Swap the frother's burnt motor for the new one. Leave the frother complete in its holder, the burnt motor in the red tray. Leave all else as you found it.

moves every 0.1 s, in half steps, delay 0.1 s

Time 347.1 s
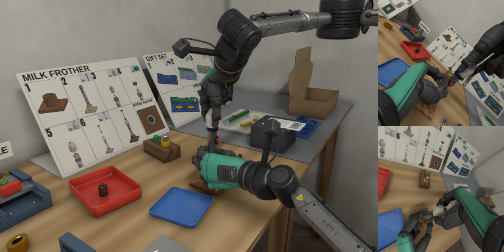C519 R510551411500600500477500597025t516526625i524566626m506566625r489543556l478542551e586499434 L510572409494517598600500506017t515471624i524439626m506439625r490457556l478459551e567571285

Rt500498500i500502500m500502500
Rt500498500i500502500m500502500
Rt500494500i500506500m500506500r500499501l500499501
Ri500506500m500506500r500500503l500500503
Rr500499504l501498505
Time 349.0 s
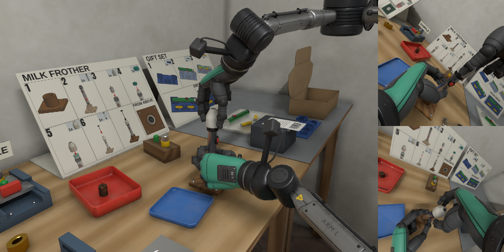C519 R510551411500600500447500585040t515519624i524574626m506574625r490540565l479539560e591497440 L510572409494517598600500506017t514471624i524440626m506439625r490457556l478459551e567570285

R500498500500402500500
R500498500500402500500
R502500501498404499500
R503498499497404501500e548508529
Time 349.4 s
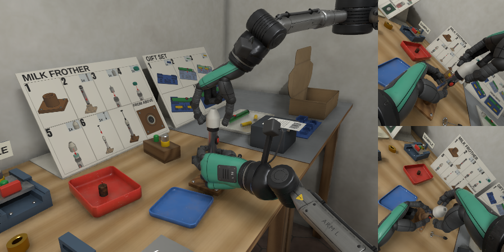C519 R511551411501600500406500533040t515519624i524574626m506574625r490540565l479539560e603497450 L510572409494517598600500506017t514471624i524440626m506439625r490457556l478459551e567570285

R500498500499404502500
R500500500499402502500
R499502502499402502500
R497500501497404501500
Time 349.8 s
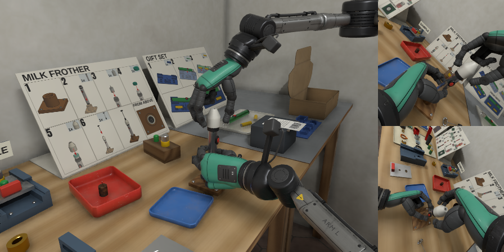C519 R511551411501600501405501468040t515519624i524574626m506574625r490540565l479539560e610499454 L510572409494517598600500506017t514471624i524440626m506439625r490457556l478459551e568570285

R497500501497404501500
R498500499498404499500
R501500498500402500500
R499498497500402500500e431504443
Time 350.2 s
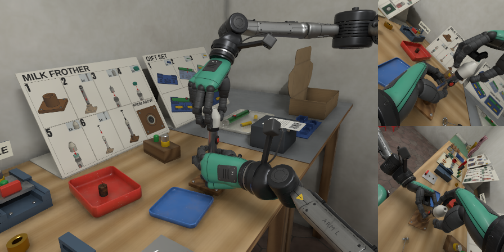C519 R511551411500600500446501416040t515519624i524574626m506574625r490540565l479539560e604506450 L510572409494517598600500506017t514471624i524440626m506439625r490457556l478459551e568570285

R501500498500404500500
R500498500500410500500
R501500498500440500500
hold
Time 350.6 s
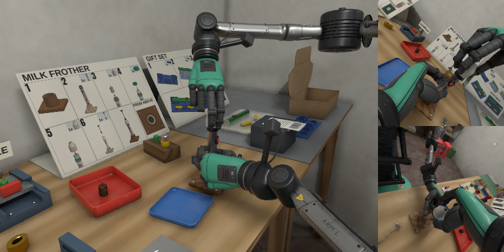C519 R511551411500600499507499400040t515519624i524574626m506574625r490540565l479539560e590507437 L510572409494517598600500506017t514471624i524440626m506439625r490457556l478459551e567570285

R501498503503496499500
R501498503
hold
hold
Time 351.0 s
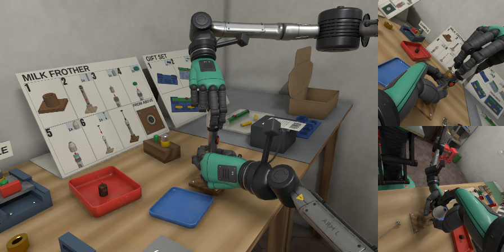C519 R511551411500600500511500401040t515519624i524574626m506574625r490540565l479539560e586506434 L510572409494517598600500506017t514471624i524440626m506439625r490457556l478459551e567570285

hold
R499502502
hold
hold
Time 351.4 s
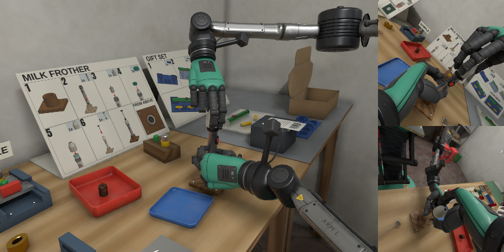C519 R511552411500600500511500401040t515519624i524574626m506574625r490540565l479539560e586506434 L510572409494517598600500506017t514471624i524440626m506439625r490457556l478459551e567570285

hold
Rt500502501i500497500m500497500
Rt500504501i500495500m500495500
Ri500495500m500495500
Rt499505500i500494500m500495500
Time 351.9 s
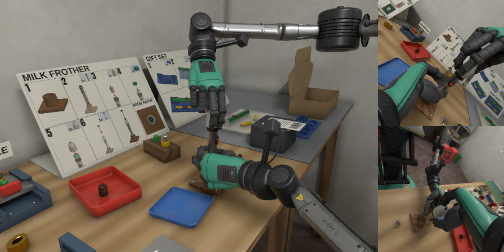C519 R511552411500600500511500401035t516521625i524571626m506571625r490540565l479539560e586506434 L510572409494517598600500506017t514471624i524440626m506439625r490457556l478459551e567570285

Rt499506500i500494500m500495500
Rt500506500i500494500m500495500
Rt500501500i500497500m500497500
Rt501508498i499496499m500497499l500500499
Rt501515496i499494498m500494497r500501498l500500498
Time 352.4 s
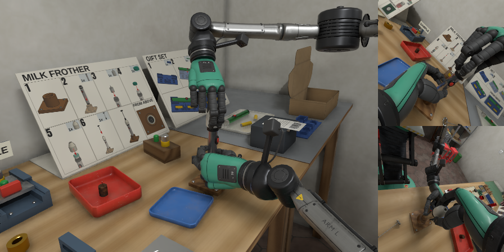C519 R511552411500600500511500401027t515524625i524565626m506566626r490540565l479539560e586506434 L510572409494517598600500506017t514471624i524440626m506439625r490457556l478459551e567570285

Rt502521494i498491497m500491496r500500497l501500497
hold
Rt502520494i499489497m499490496r500500497l501501497
Ri499489497r500500497
Rl500500498
Rr500500497l500500498
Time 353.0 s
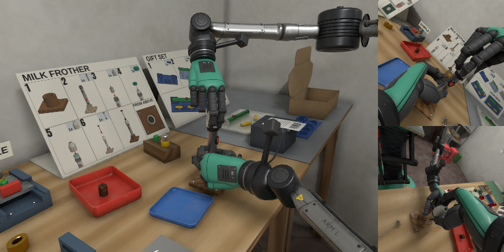C519 R511552411500600500511500401024t515527624i524565626m506566625r490540561l479539555e586506434 L510572409494517598600500506017t514471624i524440626m506439625r490457556l478459551e567570285

hold
Rr500501497l500501498
hold
hold
Rm500490497r500501499l500501499
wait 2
Rr499501499l500501499
hold
R500498500
hold
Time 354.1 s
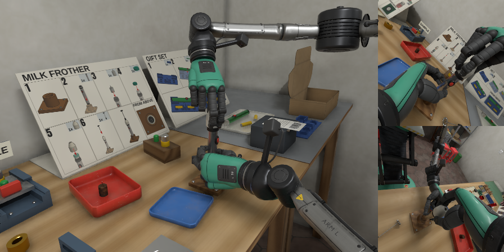C519 R511552411500600500511500401024t515527624i524565626m506566626r490542556l478542551e586506434 L510572409494517598600500506017t514471624i524440626m506439625r490457556l478459551e567570285

hold
R500498500500516500500
R500498500500532500500 Lt503481494m500507497
R502498501500540500500e537502544
R503498499500540500500
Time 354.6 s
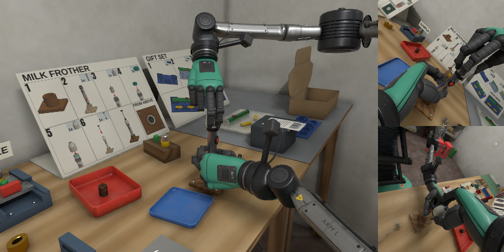C519 R510552411500600500497500400024t515527624i524565626m506566626r490542556l478542551e589507437 L509572409494517598600500506017t515471624i524439626m507439625r490457556l478459551e567570285

R501498498500542500500
R499498497499542502500
R500498500499542502500
R500498500500540500500
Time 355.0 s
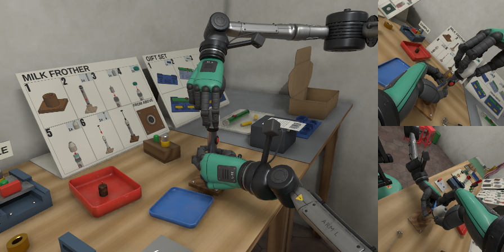C519 R510552411500600500469500405024t515526624i524565626m506566626r490542556l478542551e596507444 L509572409494517598600500506017t515471624i524439626m507439625r490457556l478459551e567571285

R500498500500540500500e530492524
R501498498500540500500
R501498498500542500500
R500498500500542500500
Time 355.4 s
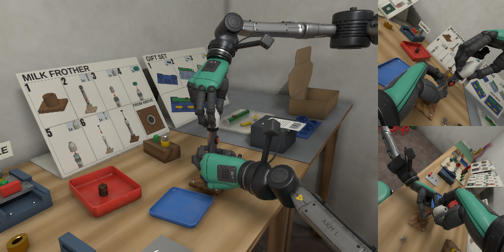C519 R511552411500600500443500418024t514526624i524565626m506566626r490542556l478542551e602506449 L510572409494517598600500506017t515471624i524440626m507439625r490457556l478459551e567570285

R500498500499540502500
R500498500499540502500
R501498498500540500500e516478512
R501498498500542500500
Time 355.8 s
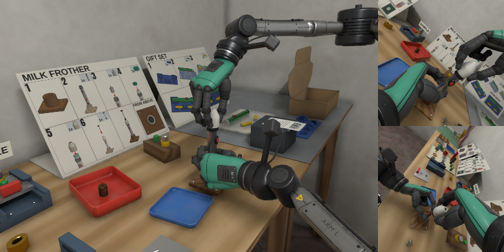C519 R510552411500600500422500437024t514526624i524565626m506566626r490542556l478542551e607505453 L510572409494517598600500506017t515471624i524439626m507439625r490457556l478459551e567570285

R501498498502542501500
R500498500500542500500
R500498500500540500500
R500498500500540500500
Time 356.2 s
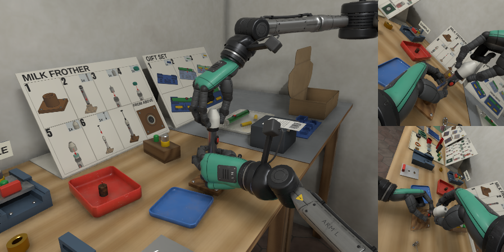C519 R510552411500600500408500462024t514526624i524565626m506566626r490542556l478542551e610500454 L510572409494517598600500506017t515471624i524439626m507439625r490457556l478459551e567570285

R501500498500542500500
R501498498500542500500e493480496
R500498500500542500500
R500498500501540498500
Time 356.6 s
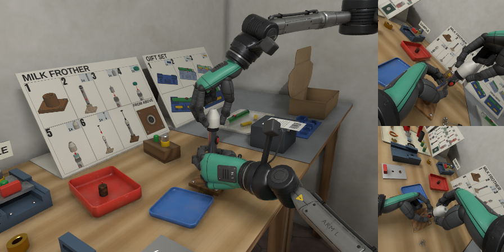C519 R510552411499600500401499489024t514526624i524565626m506566626r490542556l478542551e610498454 L510572409494517598600500506017t515471624i524439626m507439625r490457556l478459551e567571285

R500500500501540498500
R500500500500542500500
R501498498500542500500
R501498498500542500500t504520495m500490496r500501500
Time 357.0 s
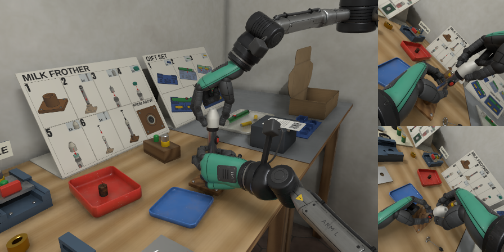C519 R510552411500600500402500518024t514526624i524565626m506566626r490542556l478542551e607496453 L510572409494517598600500506017t515471624i524439626m507439625r490457556l478459551e567571285

R501498498500540500500
R501500498500540500500e476490482
R500500500501542498500
R500500500501542498500
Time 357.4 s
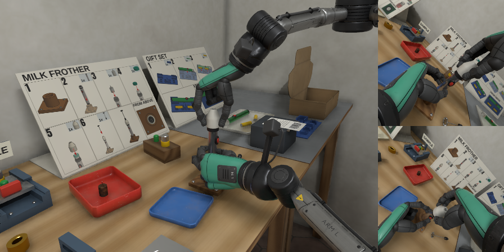C519 R510552410499600500411499545024t515526625i524565626m506566625r490543556l478542551e603495450 L510572409494517598600500506017t515471624i524440626m507439625r490457556l478459551e567571285

R501502498500540500500
R500500500500540500500
R500500500500540500500
R500500500501542498500e473498475
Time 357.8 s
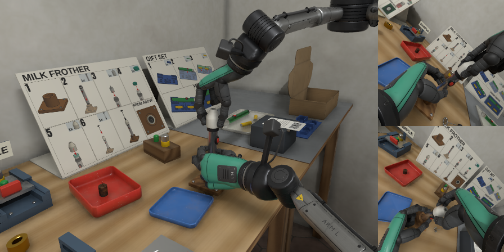C519 R510552411499600500427500569024t515526625i524565626m507566625r490543556l478542551e598495446 L510572409494517598600500506017t515471624i524439626m507439625r490457556l478459551e568570285

R501500498501542498500
R501500498501540498500
R500500500500540500500
R500500500500540500500
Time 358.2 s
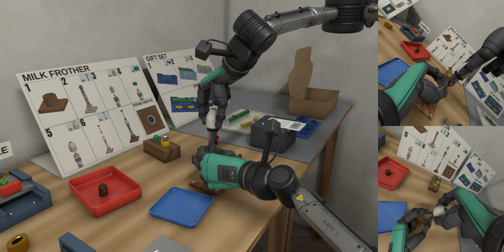C519 R510552410500600500450500586024t515526625i524565626m507566625r490543556l478542551e592495440 L510572409494517598600500506017t515471624i524440626m507439625r490457556l478459551e567570285

R500500500500542500500e474500469
R501500498500538500500
R501500498500524500500
hold
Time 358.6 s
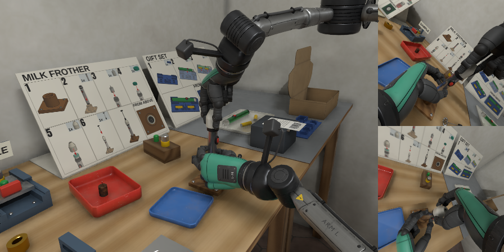C519 R510552411500600500475500597024t516526625i524565626m507566625r490543556l478542551e587496435 L510572409494517598600500506017t515471624i524440626m507439625r490457556l478459551e567570285

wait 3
Rt502515496i498492498m500493497
Rt501505499i499497499m500497499
Rt500499500i500501500m500501500
Rt500499500i500501500m500501500
Rt500498500i500502500m500502500
